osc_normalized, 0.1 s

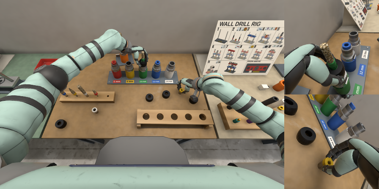R 445 -228 837, 0 0 -100, 87 50 0, 17, tips 13 24 104, 20 53 105, 6 55 105. L 575 -8 925, -30 -36 -88, -77 64 0, 38, tips 13 -11 104, 20 -61 105, 5 -63 105. Base. Head 0 56. Camera 106 -2 1395, 49 0 -87, 0 -100 0

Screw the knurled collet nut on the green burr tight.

[0.000, 0.000, 0.000, 0.000, 0.000, 0.000, 0.94, 0.000, 0.000, 0.000, 0.000, 0.000, 0.000, 0.000, 0.000, 0.000, 0.004, 0.001, 0.000, 0.000, 0.001, 0.130, 0.01, 0.000, 0.000, 0.000, 0.000, 0.000, 0.000, 0.000, 0.000, 0.000, 0.000, 0.000, 0.000, 0.000, 0.000]
